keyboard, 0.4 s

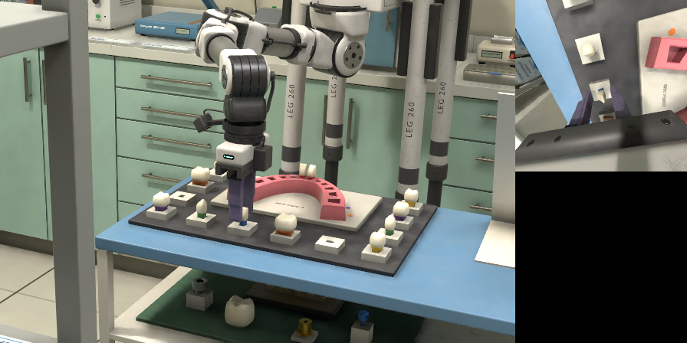R -10 509 1317, 0 100 -1, 39 1 92, 33. Camera 554, 1 32 95, 100 -3 0

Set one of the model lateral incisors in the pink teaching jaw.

> f2 x24
